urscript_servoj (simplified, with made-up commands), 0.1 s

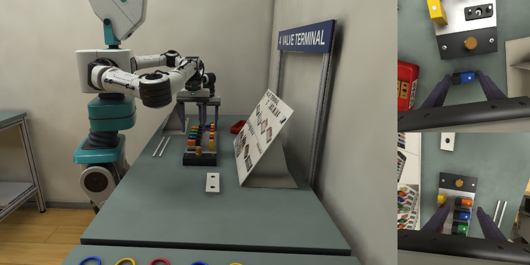R joints 81 55 -74 120 90 -100 -12, 387 -225 127, 0 0 -100, -97 23 0, 72. L joints 97 22 -113 81 -81 72 -47, 518 117 31, 0 1 -100, -97 22 0, 72. Torso joints 382. Base. Camera 245 -1237 454, 15 94 -32, 99 -16 -1
right: servoj([1.4150, 0.9577, -1.2869, 2.1011, 1.5724, -1.7505, -0.2114])
right: rq_move(111)
left: servoj([1.6888, 0.3877, -1.9677, 1.4199, -1.4054, 1.2481, -0.8125])
left: rq_move(111)
set_torso([0.382])
set_base([0.000, 0.000, 0.0000])

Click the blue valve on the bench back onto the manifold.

left: servoj([1.6644, 0.3823, -1.9763, 1.4125, -1.4238, 1.2246, -0.8094])
set_base([0.000, 0.000, -0.0003])
